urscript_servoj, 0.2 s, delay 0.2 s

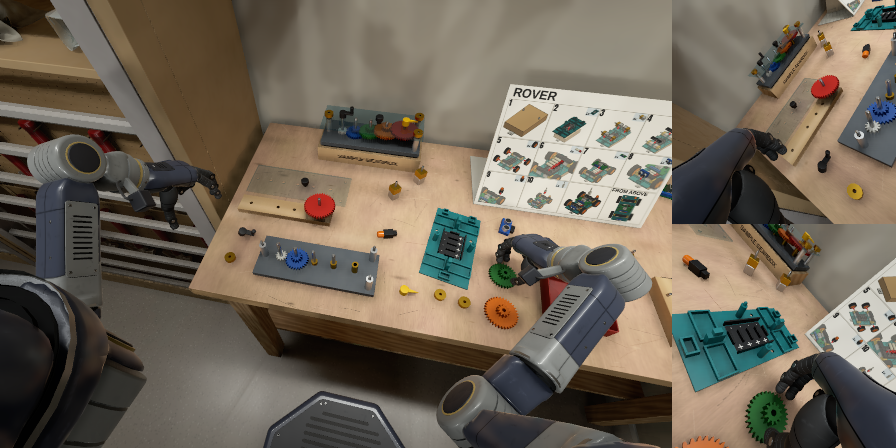R joints -12 21 47 88 15 -80 -56, 502 -299 41, 0 0 -100, 94 34 0, 40, tips 15 19 124, 24 74 125, 6 75 125, -10 40 66, -22 39 60. L joints 79 37 -51 98 57 -90 -36, 439 387 163, 0 0 -100, -90 43 0, 90, tips 15 6 124, 24 -99 125, 7 -99 125, -10 -40 66, -21 -39 59. Torso joints 655. Base. Head 12 55. Camera 104 16 685, 56 12 -82, 21 -98 0
servoj([-0.2134, 0.3605, 0.8258, 1.5312, 0.2676, -1.4020, -0.9767]) # right
rq_move(149) # right
set_thumb([0.015, 0.019, 0.124]) # right
set_index([0.024, 0.074, 0.125]) # right
set_middle([0.006, 0.075, 0.125]) # right
set_ring([-0.010, 0.040, 0.066]) # right
set_little([-0.022, 0.039, 0.060]) # right
servoj([1.3865, 0.6504, -0.8861, 1.7164, 0.9891, -1.5792, -0.6342]) # left
rq_move(16) # left
set_thumb([0.015, 0.006, 0.124]) # left
set_index([0.024, -0.099, 0.125]) # left
set_middle([0.007, -0.099, 0.125]) # left
set_ring([-0.010, -0.040, 0.066]) # left
set_little([-0.021, -0.039, 0.059]) # left
set_torso([0.655])
set_base([0.000, 0.000, 0.0000])
set_head([0.2095, 0.9608])

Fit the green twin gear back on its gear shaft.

servoj([-0.2051, 0.3560, 0.8254, 1.4991, 0.2776, -1.3786, -1.0012]) # right
set_index([0.024, 0.075, 0.125]) # right
set_thumb([0.015, 0.005, 0.124]) # left
set_index([0.024, -0.100, 0.125]) # left
set_middle([0.007, -0.100, 0.125]) # left
set_little([-0.022, -0.039, 0.059]) # left
set_head([0.2079, 0.9593])
